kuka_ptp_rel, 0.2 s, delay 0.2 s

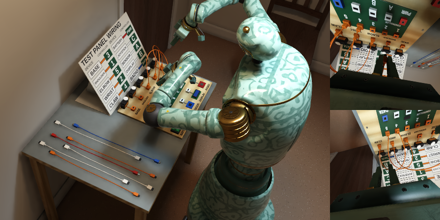R joints 117 54 -98 124 104 -95 100, 518 -218 241, 42 1 -91, -1 100 1, 20. L joints 80 7 -81 110 86 -138 143, 491 -26 154, 58 3 -81, -3 100 2, 12. Torso joints 230. Base. Camera 32 1151 1433, 22 -61 -76, -90 -43 9

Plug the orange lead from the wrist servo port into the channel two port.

R: PTP_REL {A1 0.05, A2 0.07, A3 0.06, A4 -0.12, A5 0.11, A6 -0.02, A7 -0.19}
L: PTP_REL {A1 -2.54, A2 0.24, A3 -2.16, A4 -3.60, A5 -7.30, A6 7.23, A7 -4.58}
L: GRIP(0.0)
